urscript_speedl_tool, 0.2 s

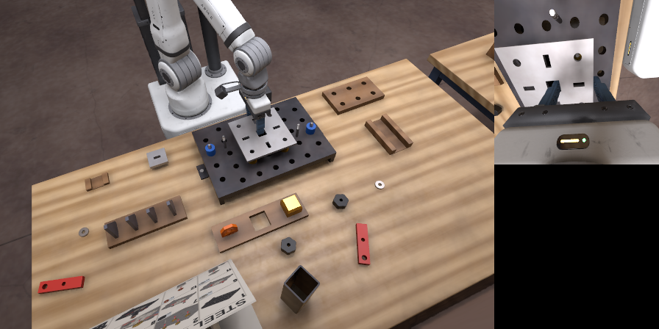R -8 654 585, 0 100 0, -38 0 92, 63. Base. Camera 1522, -4 83 55, 100 5 0

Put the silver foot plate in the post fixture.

speedl(in_tool([0.002, 0.001, 0.011, 0.00, 0.00, 0.00]), a=5)
rq_move(133)
set_base([0.000, 0.000, 0.00])
